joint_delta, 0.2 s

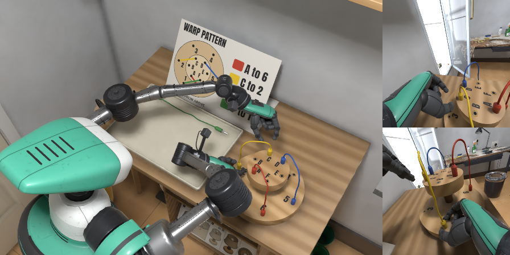R joints 127 18 -129 111 -119 96 24, 568 -135 55, 75 -2 -66, -5 -100 -3, 14, tips 15 27 124, 15 68 125, 6 43 73, -10 41 65, -21 39 59. L joints 107 0 -81 47 109 -50 6, 647 -183 190, -18 -44 -88, -74 65 -17, 14, tips 15 -26 125, 15 -68 126, 6 -43 74, -10 -40 66, -21 -39 59. Torso joints 159. Base. Camera -52 -639 1356, 38 45 -80, 72 -69 -5

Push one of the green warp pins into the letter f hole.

R500500500500500500500501t500500500i499500500m500501502r500500501l500500500 L500500500500500500500499i500500500m500500500r500500500l500500499 B500500500
